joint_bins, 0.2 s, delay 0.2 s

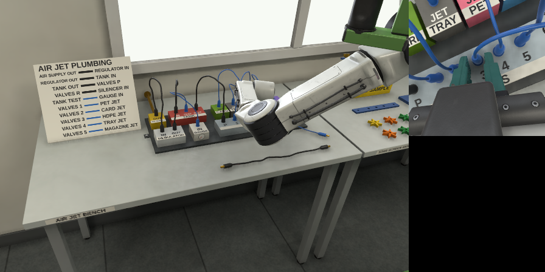R joints -35 54 103 92 -48 -44 -8, 771 -283 66, 32 -53 -79, -86 -51 0, 24. Torso joints 544. Base. Camera 419 825 755, 37 -73 -57, -88 -47 2

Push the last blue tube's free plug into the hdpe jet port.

109 131 135 151 131 117 122 55 128 128 128 128
